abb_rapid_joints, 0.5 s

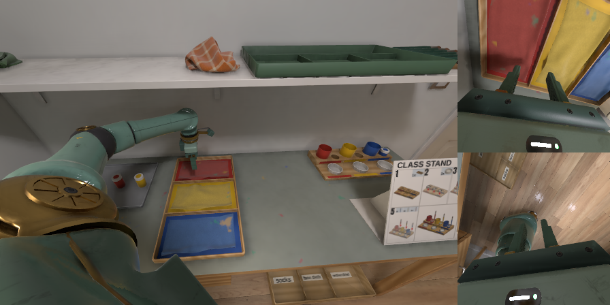R joints 40 59 -49 127 102 -119 97, 361 -271 143, 5 0 -100, 0 -100 0, 30. L joints 46 71 -48 79 107 -98 -6, 432 539 123, 0 0 -100, -64 -77 0, 54. Torso joints 381. Base. Head 41 39. Camera 115 57 629, 58 51 -63, 66 -75 0
T_ROB_R: MoveAbsJ [40.2,58.6,-49.2,127.3,101.9,-118.8,96.7], vmax, fine, tool0;
T_ROB_R: g_MoveTo 29.8;
T_ROB_L: MoveAbsJ [45.6,70.5,-47.9,79.0,106.6,-98.5,-5.8], vmax, fine, tool0;
T_ROB_L: g_MoveTo 53.8;
Set_torso [381.0];
Set_base [0.0,0.0,0.0];
Set_head [41.4,39.1];

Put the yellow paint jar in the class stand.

T_ROB_R: MoveAbsJ [40.2,58.6,-49.1,127.2,101.9,-118.8,96.7], vmax, fine, tool0;
T_ROB_L: MoveAbsJ [45.7,70.4,-47.9,78.9,106.6,-98.6,-5.7], vmax, fine, tool0;
Set_base [-64.5,60.9,-0.1];
